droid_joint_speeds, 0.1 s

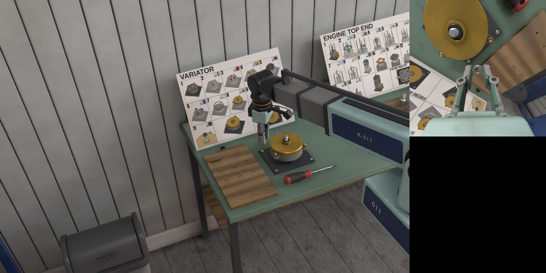R joints 77 80 96 96 0 -80 -33, 194 -626 92, 0 0 -100, 70 72 0, 23. Torso joints 673. Base. Camera 714 546 1120, -20 -76 -62, -94 33 -11

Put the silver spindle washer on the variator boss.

[0.21, 0.03, -0.047, -0.047, -0.08, 0.00, -0.08, 0.80, 0.000, 0.000, 0.000, 0.00]
